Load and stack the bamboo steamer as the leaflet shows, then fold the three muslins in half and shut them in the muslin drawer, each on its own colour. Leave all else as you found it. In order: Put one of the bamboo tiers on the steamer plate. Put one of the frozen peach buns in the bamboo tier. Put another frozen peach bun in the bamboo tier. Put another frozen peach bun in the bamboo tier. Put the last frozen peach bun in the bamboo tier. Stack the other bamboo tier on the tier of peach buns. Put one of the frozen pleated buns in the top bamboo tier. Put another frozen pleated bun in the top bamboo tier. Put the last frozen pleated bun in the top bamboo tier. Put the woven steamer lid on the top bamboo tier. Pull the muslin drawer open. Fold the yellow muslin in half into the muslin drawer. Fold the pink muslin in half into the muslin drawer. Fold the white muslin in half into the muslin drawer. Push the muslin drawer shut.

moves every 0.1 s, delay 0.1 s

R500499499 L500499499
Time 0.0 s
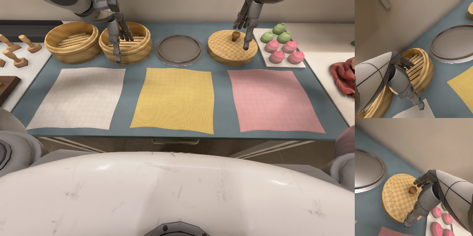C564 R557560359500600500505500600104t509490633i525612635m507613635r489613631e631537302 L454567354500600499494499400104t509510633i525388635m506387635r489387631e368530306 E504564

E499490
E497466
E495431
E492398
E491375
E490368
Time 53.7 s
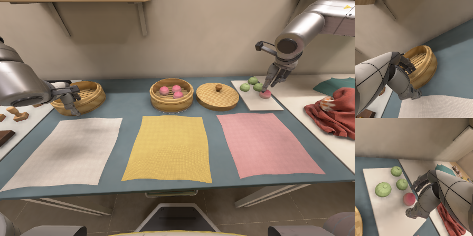C546 R604571367499600500578501562060t512512634i526589635m506589636r489543571e636511281 L399577342490598518547521414055t513485634i525414635m507413635r489413631e351520252 E500546

R503520501
R500516501
R500510500
hold
hold
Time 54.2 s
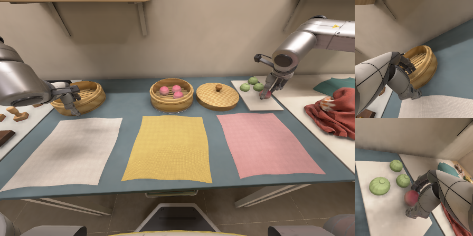C546 R607581368499600500578501562060t512512634i526589635m506589636r489543571e638515282 L399578342490598518547521414055t513485634i525414635m507413635r489413631e351520252 E500546

R500499499
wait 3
Rt501504500i500497500m500496500
Rt501505500i500495500m500495500
Rt501505500i500495500m500495500
Rt501504500i500495500m500494500
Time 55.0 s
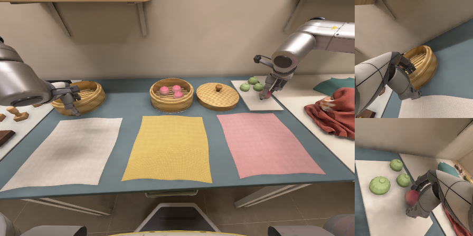C546 R607581368499600500578501562054t513515634i526586636m506586636r489543571e638515282 L399578342490598518547521414055t513485634i525414635m507413635r489413631e351520252 E500546

Rt501504500i500495500m500494500
Rt501504500i500495500m501494500
Rt501504500i500495500m501494500
Rt500499500i500498500m500499500
Rt500505499m500498499
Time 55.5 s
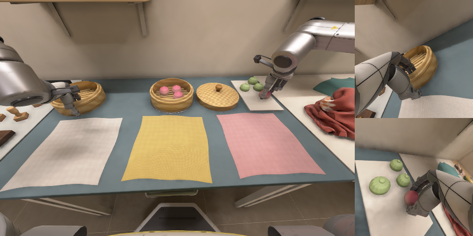C546 R607581368499600500578501562043t513519634i526579636m507578636r489543571e638515282 L399578342490598518547521414055t513485634i525414635m507413635r489413631e351520252 E500546

Rt501510498i499497499m500496498r500500497
Rt501513498i499495499m500495498
Rt501512498m500494498r500500497
Rt501512498i499494499m499493498r500500497
R500497499t501512498r500500497
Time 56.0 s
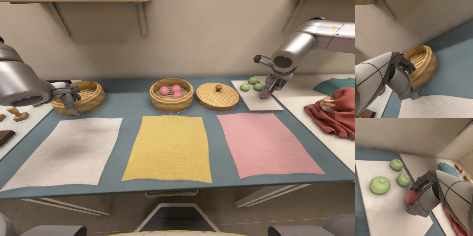C546 R607581368499600500578501562041t514521634i526579635m507578635r490543568e638515282 L399578342490598518547521414055t513485634i525414635m507413635r489413631e351520252 E500546

R500492499t501512498r500500497
R500483499t501512498r500501497
R501475499t501512498r500501497
R491470498500495500500t501512498r500501497
R474468496500488500500t500512498
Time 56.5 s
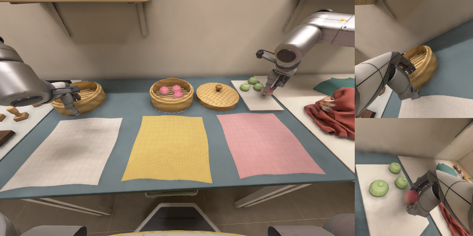C546 R607574368499600500578501563041t514521634i525579635m506578635r489544563e638512280 L399578342490598518547521414055t513485634i525414635m507413635r489413631e351520252 E500546

R460473494500483499500t500512498r500501498
R454482493500481499500t500512498e492490507
R454491494499480500500t500512498r499502499e491492509
R455495495499480501500t500512498
R457497496500481501500t500512498
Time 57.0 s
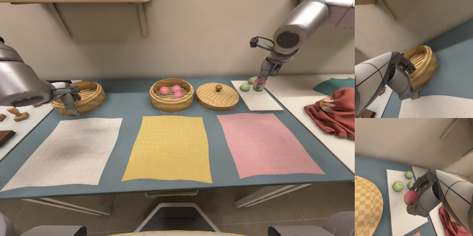C546 R589565366500600500558500582041t514521634i525579635m506578635r489546560e635509282 L399578342490598518547521414055t513485634i525414635m507413635r489413631e351520252 E500546

R458497495500481501500t500512498
R458498495500480501500t500512498
R458499494500480501500t500512498
R459500494500481501500t500512498
R458500494500481501500t500512498e488498514
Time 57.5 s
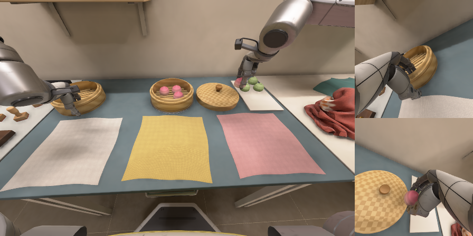C546 R567564364500600499527501596041t514521634i525579635m506578635r489547560e631508288 L399578342490598518547521414055t513485634i525414635m507413635r489413631e351520252 E500546

R458500495500481501500t500512498i500494499
R457499496500481501500t500512498
R458498496500480501500t499512498
R459498497500480501500t499512498
R461498496500481501500t499512498
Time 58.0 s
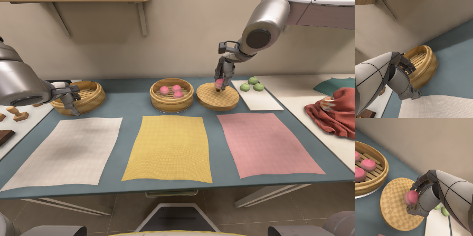C546 R543563361500600499489501599041t514521634i526578635m506578635r489547560e623507298 L399577342490598518547521414055t513485634i525414635m507413635r489413631e351520252 E500546

R463498496500481501500t499512498
R463498495500481501500t499512498e485502516
R462499494500481501500t499512498
R462499494501481501500t499512498
R463499496500480501500t499512498
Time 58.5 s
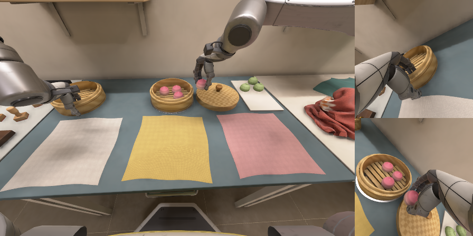C546 R523563359500600499457501590041t514521634i526578635m506578635r489547560e614509307 L399578342490598518547521414055t513485634i525414635m507413635r489413631e351520252 E500546

R465499498500480501500t499512498m501494499
R465501497500481501500t499512498
R465502495500481501500t499512498
R465501495500481501500t499512498
R467501496500481501500t499512498
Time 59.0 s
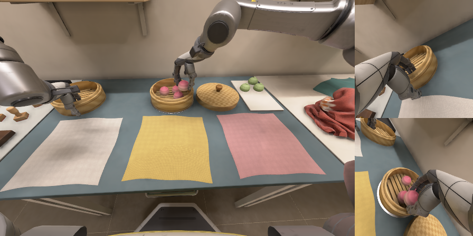C546 R506563358501600499431501572041t514521634i526578635m507578636r489547560e606513314 L399578342490598518547521414055t513485634i525414635m507413635r489413631e351520252 E500546

R468503496500482501500t499512498e477511516
R471510496501487501500t499512498e478511514
R477522496t499512498e482513512
R485529496t499512498e488515510
R494527497500500500500t499512498m499494498e494514507
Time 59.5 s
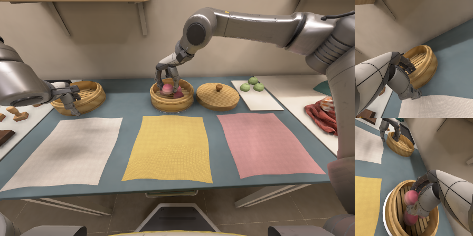C546 R490568356501600499415501553041t514521634i526578635m507578636r489547560e595519322 L399578341490598518547521414055t513485634i525414635m507413635r489413631e352520252 E500546

R500520498t499512498e498511504
R502514499t499512498e500508502
R502507499500500501500t499512498e501505501
Rt499512498
Rt499512498
